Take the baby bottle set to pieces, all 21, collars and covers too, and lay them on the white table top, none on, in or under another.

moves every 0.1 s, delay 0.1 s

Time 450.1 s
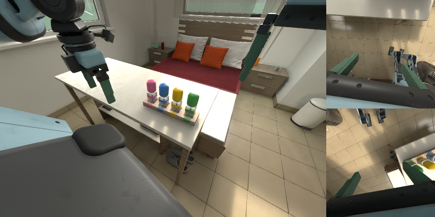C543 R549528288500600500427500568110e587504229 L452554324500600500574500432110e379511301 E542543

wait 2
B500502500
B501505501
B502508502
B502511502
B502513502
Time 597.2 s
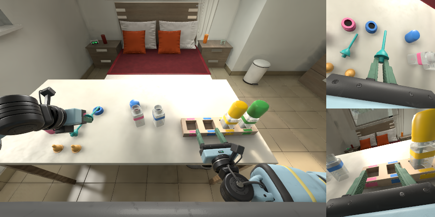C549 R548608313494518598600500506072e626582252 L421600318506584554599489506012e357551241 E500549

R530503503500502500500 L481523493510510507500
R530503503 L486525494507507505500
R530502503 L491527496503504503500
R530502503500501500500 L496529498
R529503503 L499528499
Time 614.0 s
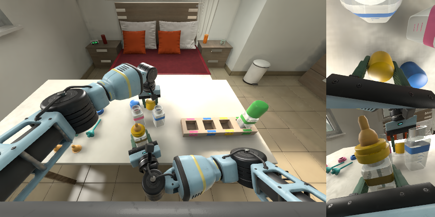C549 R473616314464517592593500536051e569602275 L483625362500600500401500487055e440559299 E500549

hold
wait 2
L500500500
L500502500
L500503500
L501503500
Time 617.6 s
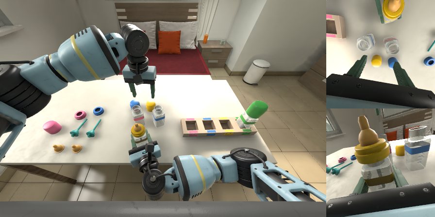C549 R473616314464517592593500537051e569602275 L479586339500600501401500514069e415543298 E500549

L494499450499516500500
L494501451499517500500
L495504454499516500500
L496512467499511500500
L498522482498505500500
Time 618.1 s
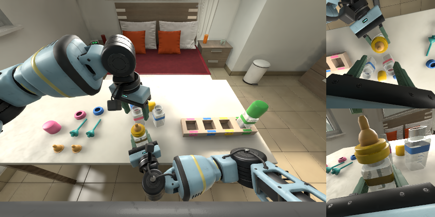C549 R473616314464517592593500537051e569602275 L476585313500600501410500543069e402545293 E500549

L500528493e496511498
L500526498e498510498
L500516500500500500500
hold
hold
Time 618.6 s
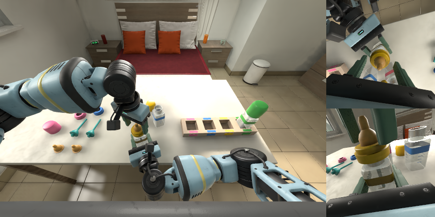C549 R473616314464517592593500536051e569602275 L475597308500600500412500547069e400551292 E500549

hold
L500505499
L500510499
L500513499
L500512500
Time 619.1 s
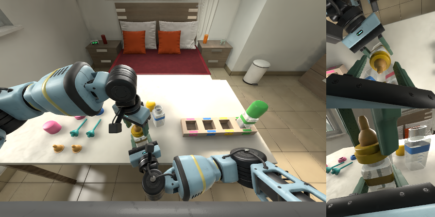C549 R473616314464517592593500536051e569602275 L475600308500600500412500547069e400552292 E500549

hold
L500502500
hold
L500500500500500500475
hold
hold
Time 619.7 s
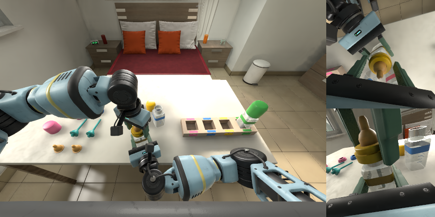C549 R473616314464517592593500536051e569602275 L475602308500600500412500547062e400554291 E500549

hold
hold
hold
L500500500500482500500
L500500500500463501500
L500500500500456501500
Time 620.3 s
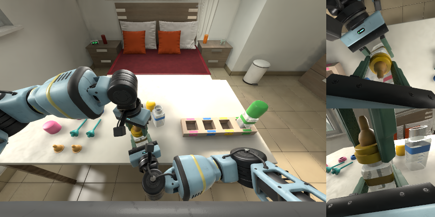C549 R473616314464517592593500537051e569602275 L475602308501600500405501530053e400554291 E500549

L499500500500456500500e500500500
L499500500500455500500
L499499500500455501500
L499500500500456501500
L499500500500456501500
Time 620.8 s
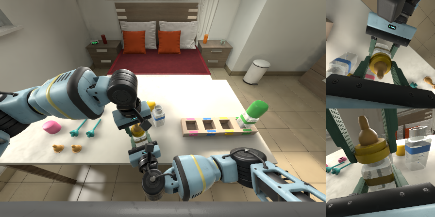C549 R473616314464517592593500537051e569602275 L475602308501600500414501450052e400555291 E500549

L499500500500455501500
L499500500499455500500e501500500
L499500500499456500500
L499500500499456501500
L499500500499455501500
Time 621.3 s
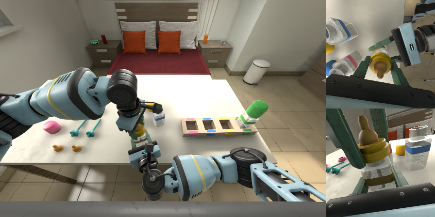C549 R473616314464518592593500537051e569602275 L475602308501600500479500402052e400557291 E500549

L499500500500455500500
L499500499500456500500
L499500499499456500500e501501500
L500500500499455500500
L500500500499455500500
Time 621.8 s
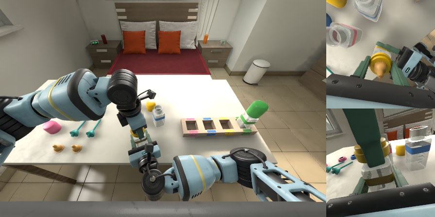C549 R473616314464518592593500537051e569602275 L475602308501600501558500419052e401559291 E500549

L500500499499456500500
L500500499499456500500
L500500499499456500500e500501500
L500500499499456500500e498490501
L500500499500455500500e497490501
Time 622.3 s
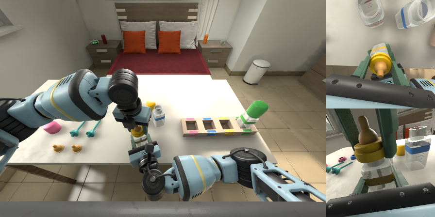C549 R473616314464517592593500537051e569602275 L475602308500600500599500488052e401561291 E500549

L500500499500455499500e498498500
L500500499500456499500e499503499
L500500500499456499500e500504499
L500500500500455500500e500504499
L500501499500455500500e501505499
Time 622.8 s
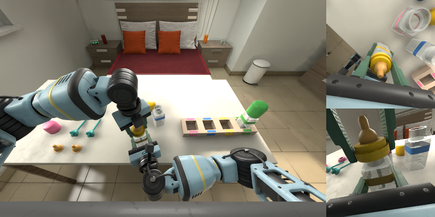C549 R473616314464517592593500537051e569602275 L475602308500600500575500566052e401559291 E500549

L500501499500456500500e500505499
L500500500500459500500e500504500
L500501500500474500500
hold
hold
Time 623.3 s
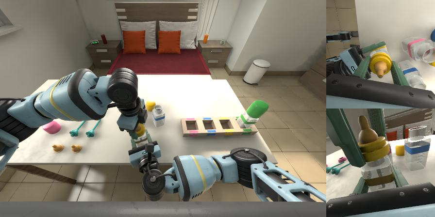C549 R473616314464517592593500537051e569602275 L475601308500600500520500598052e401561291 E500549

L500501500500500500500
L500501500500500500514
hold
hold
hold
L500499500500504499500
